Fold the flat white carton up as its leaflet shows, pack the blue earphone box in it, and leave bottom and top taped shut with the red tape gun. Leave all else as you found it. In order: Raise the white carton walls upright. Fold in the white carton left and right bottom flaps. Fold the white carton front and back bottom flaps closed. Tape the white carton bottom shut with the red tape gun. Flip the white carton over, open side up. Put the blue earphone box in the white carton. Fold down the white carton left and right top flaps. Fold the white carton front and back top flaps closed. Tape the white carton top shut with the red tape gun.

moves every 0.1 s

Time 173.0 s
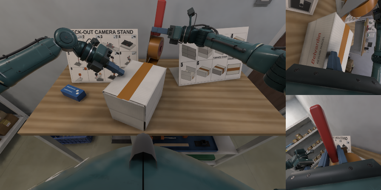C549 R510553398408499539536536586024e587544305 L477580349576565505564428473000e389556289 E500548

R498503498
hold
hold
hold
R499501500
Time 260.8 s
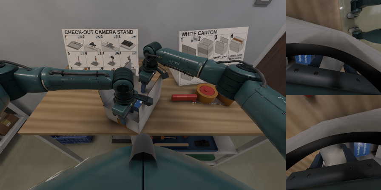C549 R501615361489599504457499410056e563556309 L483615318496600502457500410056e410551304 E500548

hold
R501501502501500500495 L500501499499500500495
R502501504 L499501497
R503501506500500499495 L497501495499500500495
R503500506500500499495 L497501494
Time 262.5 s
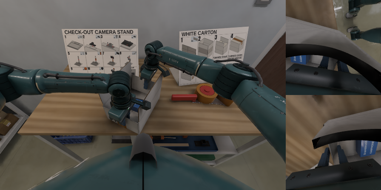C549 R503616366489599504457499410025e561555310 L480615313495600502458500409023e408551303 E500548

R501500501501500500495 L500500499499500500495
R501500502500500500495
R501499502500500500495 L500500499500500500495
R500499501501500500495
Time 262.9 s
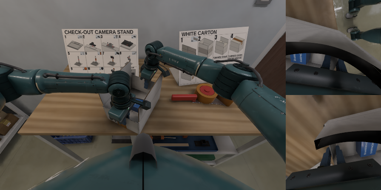C549 R503616366489599504457499410017e561556310 L480615314496600502458500409016e408551303 E500548

R501499501501500500495 L500500499500500500495
R501499501500500500495
L499500499499500500497
R501499501501500500497
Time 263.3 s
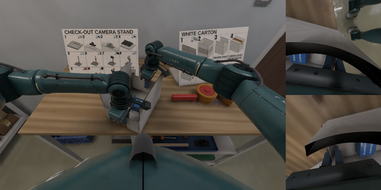C549 R503616366489599504457499410010e561556310 L480615313496600502457500410010e407551302 E500548

R501499501501500499540 L500500499500500501540
R500499499500500499540 L501500501500500501540
R499499497500500500540 L502500504499500500540
R498500495501500500537 L503501505
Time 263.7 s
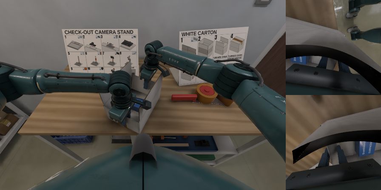C549 R503615365489599504457499410028e562555310 L481615314495600502457499410033e408551303 E500548

R498501495 L503501505
R498501495 L502501505
R498501496 L502500505
R498500497 L501499504
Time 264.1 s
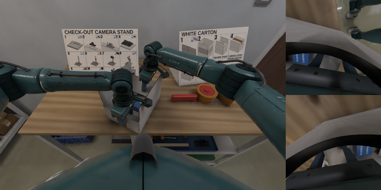C549 R502615363489599505456500410056e563556310 L482615316496600501457499410056e409551303 E500548

R498500497 L501499503
R498499498 L501500503
R499499498 L501500502
R499497499 L501497501
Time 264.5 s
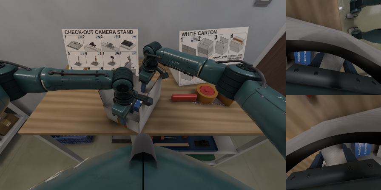C549 R501615362490599505457500410056e563556309 L482615318496600501457499410056e410551304 E500548

R500494500 L501493500
R500489500 L500487500
R500484500 L500483500
R500481500 L499481500
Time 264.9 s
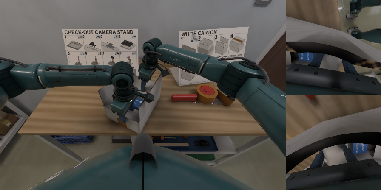C549 R501610362490599505457500410056e564553310 L483609318496600501457499410056e410549304 E500548

R500480500 L499481500e499487501
R500482500 L500482500
R500483500 L500483500
R500483500 L500483500
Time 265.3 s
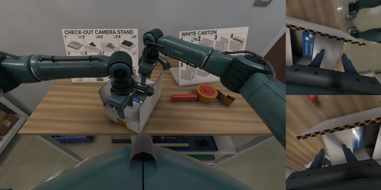C549 R501602362490599505457500410056e565549310 L482601317496600501457499410056e409544304 E500548

R500482500 L500482500
R501481500 L500482500
R501481500 L500482501
R500486500 L500487501
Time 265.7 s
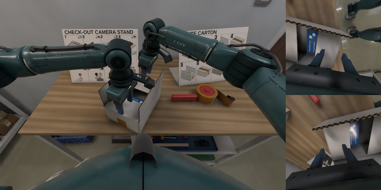C549 R501594362490599505457500410056e565545311 L482593318496600501457499410056e409540305 E500548

L500495500
R500500500
hold
hold
R500500500
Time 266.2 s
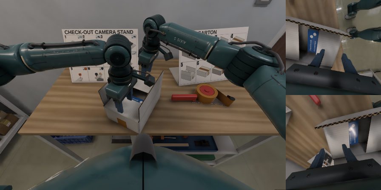C549 R501592362490599505457500410056e565545311 L482592318495600501457499410056e409540305 E500548

R500496500499500500460 L500496500500499500460
R501484500498502501460 L501485500500496498460
R501474500497505502460 L501476501501494496460
R502472500496506503460 L499474501500493496460
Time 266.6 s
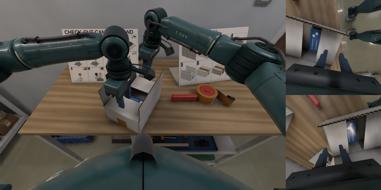C549 R502586362488599503453497412032e564542311 L483586318499600502462501407032e408537304 E500548

R501476499496505503500 L498477501500493496500
R502482499496505502500 L498483502500493496500
R502488497496505502500 L497488503500493496500
R502493495495507504500 L496493506500490494500
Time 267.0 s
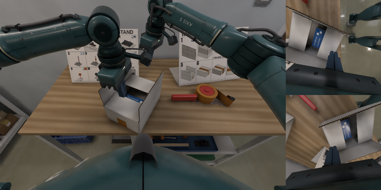C549 R502578361484599498447490416000e564538311 L481578319505600502473503404000e405535302 E500548

R504496494493510505500 L494496507500487493500
R505498492492511505500 L492497509500487493500e483501490
R506498490493510504500 L491497512500487492500
R508497488493510504500 L490497514500486492500
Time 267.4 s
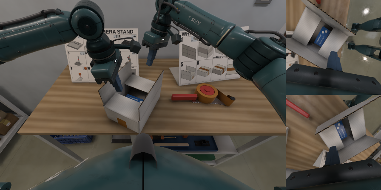C549 R504575358476597491435477427000e569540311 L478575323516599504493505400000e398535298 E500548

R508497486492510505500 L489497514500486492500
R508498486492510505500 L488497516501487492500
R508498485493510505500 L488497517501487493500
R508498485493510505500 L488499516500486493500
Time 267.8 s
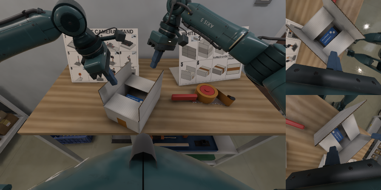C549 R508574351467593484427464441000e578543308 L472574330526596509514505401000e391538293 E500548

R508498486492510505500 L489499516500486492500
R507499486492510504500 L490499515500487492500
R506499486492510505500 L490499514500487492500
R506500487492510505500 L492500514501487492500
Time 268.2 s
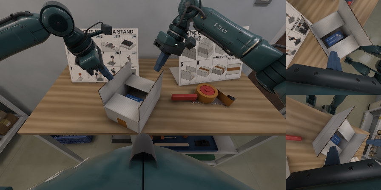C549 R511573345458588480422453458000e586547305 L468574337535593515535502406000e386540288 E500548

R506501487493510504500 L493501514501487493500
R505503486493510504500 L493503514500487493500
R506504486493510505500 L493503515500487492500e493502492
R506504487493510505500 L493504515501487492500
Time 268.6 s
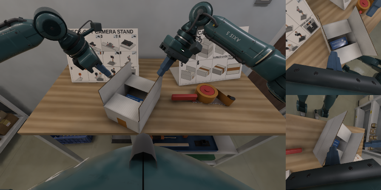C549 R513574340448583478421444476000e594551301 L464575343541588523553497415000e383542285 E500548

R506504487493510505500 L493504514501487493500
R505505488493509505500 L494505512500487493500
R505506488492509505500 L496505512500487492500
R503506490492510504500 L497506511500487492500
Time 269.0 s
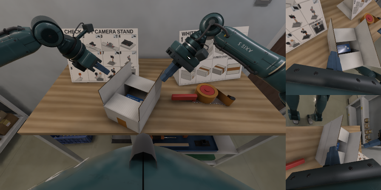C549 R515576334439576478423437494000e601556295 L462577349546583532568491427000e381544282 E500548

R501506491493510504500 L498506510501487493500
R499506492494508504500 L500507508501489494500
R498508493495507504500 L501508507500490495500
R497508494495507503500 L502508506500491495500
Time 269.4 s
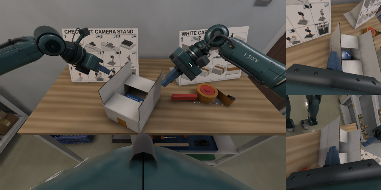C549 R515578331433571479427433509000e606559290 L461579352547578540578485439000e380547280 E500548

R496509494495507503500 L503508506500491494500
R495509494495507504500 L504509506500491494500
R495509495495507504500 L505510505500491495500
R494510496495507503500 L506510504500491495500
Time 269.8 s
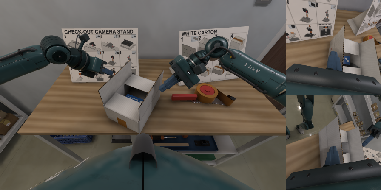C549 R513583329426565482433430524000e608563286 L463584355547574548585477452000e380549280 E500548

R493509497496506502500 L506509503501492496500
R496505499 L504505501
L501502500500499499500
hold
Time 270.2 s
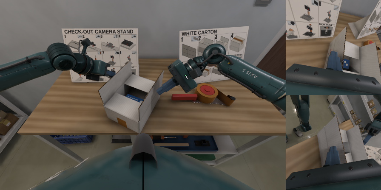C549 R512585328424563484436430530000e609564285 L465586356547572552587474458000e381551280 E500548

hold
hold
R497500501500500501500 L503499498
R493500503 L506499497
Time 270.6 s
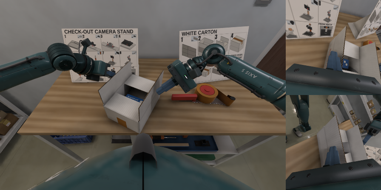C549 R511585329423562483436429530000e608564285 L465586355547572551587473458000e381552281 E500548

R492500504 L508499497
R492500504500501500500 L508499496
R492501503 L508499496500500501500
R492501503 L509499496
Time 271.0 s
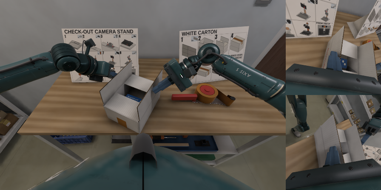C549 R507585330423562484436429531000e606565288 L469586354546572552587475458000e382552282 E500548

R492502503 L509500496500500501500
R491502503 L509500496501501501500
R491502503 L509500495501501501500
R491501504 L509500495500501501500e504497505
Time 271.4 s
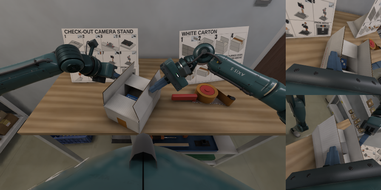C549 R504586332423562484436429531000e603565290 L471586352544573553588477458000e384552284 E500548

R491501504 L510501495500501501500
R491500504 L510501495501501501500
R490501504 L511501494501501501500
R490503504 L511502494500501501500
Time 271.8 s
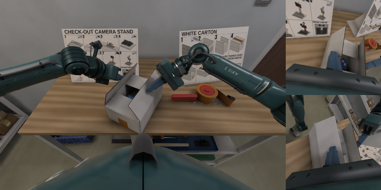C549 R501587333424563484436430531000e600566292 L474587351541574554589481458000e385552286 E500548

R490504505 L511504494501501501500
R490504505 L512504494501501502500
R490504504 L512506494501501502500
R492505503 L510506495501501501500
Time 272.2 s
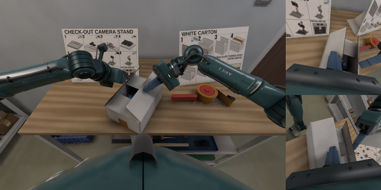C549 R498589335424562484436430531000e598567293 L477589350538574556590485458000e388553289 E500548

R494504502 L507505496
hold
hold
hold
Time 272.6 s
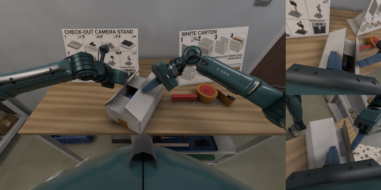C549 R497590335424563484436430531000e597567294 L478589349538574556590486458000e389554289 E500548

R496503501 L506504497500501501500
R494505502 L508507496500501502500
R493506502 L508508496500501502500
R493506502 L507508496500501502500
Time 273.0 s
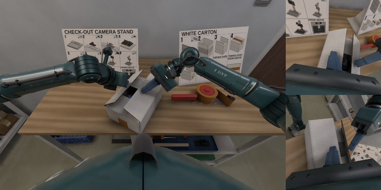C549 R496591336424563484436430531000e596568294 L479591349536574557590489458000e391554291 E500548

R493506502 L507508497501501502500
R494505502 L506508497501501502500
R495504501 L505506498
hold
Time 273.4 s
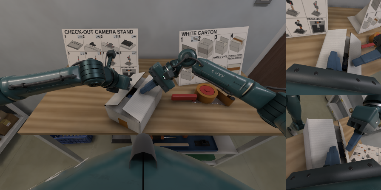C549 R495593336424563484436430531000e594568295 L481593348533574558590493457000e392556292 E500548

hold
hold
R496503501 L504504498500501500500
R495505501 L505507497500501501500
R495506502 L505508497500501502500
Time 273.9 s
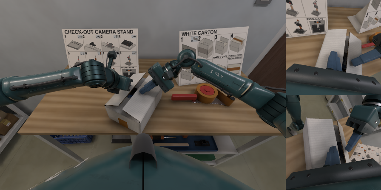C549 R494594337424563484436430531000e594569295 L482594347533574558590494457000e393556292 E500548

R496506502 L505507497500500502500
R496506502 L505508497500500501500
R496507502 L505509497500501501500
R497507501 L504508498500501502500
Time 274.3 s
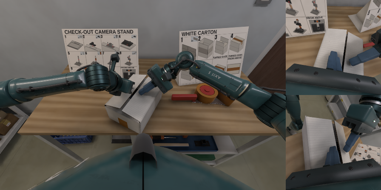C549 R494596337424562484436429531000e593570295 L483596347530574560590498457000e395558293 E500548

R497506501 L503507498
R498505501 L503506498
L503505498499501500500
hold
